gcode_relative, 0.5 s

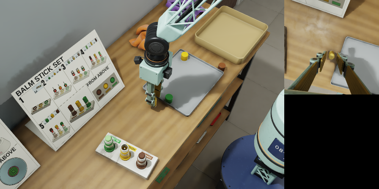R 359 -556 68, 0 0 -100, -99 -15 0, 42. Camera 1027 -110 1194, -47 -35 -81, -61 79 1

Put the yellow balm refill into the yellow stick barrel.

G91 G1 X-0.2 Y0.1 Z-0.3 A0.0 B0.0 C0.0 S0.3
